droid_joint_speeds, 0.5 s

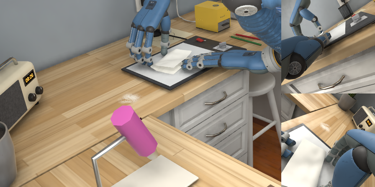R joints 125 21 1 92 -126 29 57, 735 -325 800, 3 -2 -100, 56 83 0, 79, tips 27 22 198, 37 128 200, 7 128 199, -22 129 194. L joints 88 -10 46 113 7 83 -51, 489 -209 694, 36 -19 -91, -80 44 -40, 46, tips 93 -165 119, 47 -229 154, 8 -245 163, -31 -231 155. Torso joints 210. Camera 619 1021 1368, 13 -87 -47, -99 -8 -11

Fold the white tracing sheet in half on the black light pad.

[0.00, 0.00, 0.00, 0.00, 0.00, 0.00, 0.00, 0.48, 0.000, 0.000, 0.000, 0.000, 0.000, 0.000, 0.000, 0.000, 0.000, 0.000, 0.000, 0.000, 0.02, 0.00, 0.01, -0.08, 0.02, -0.09, -0.01, 0.70, 0.000, 0.000, 0.000, 0.000, 0.000, 0.000, 0.000, 0.000, 0.000, 0.000, 0.000, 0.000, 0.000]
